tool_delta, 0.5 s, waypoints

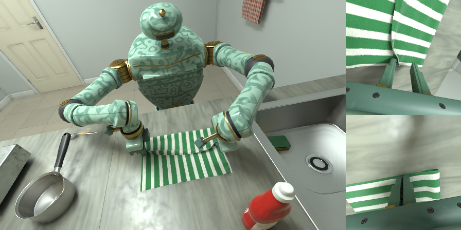R -184 498 327, 0 100 0, -14 0 99, 3. L 96 477 347, -5 88 46, -11 -47 88, 30. Camera 1312, -10 69 72, 99 14 0

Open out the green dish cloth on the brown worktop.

R500493502499500500531 L501500509527499500518
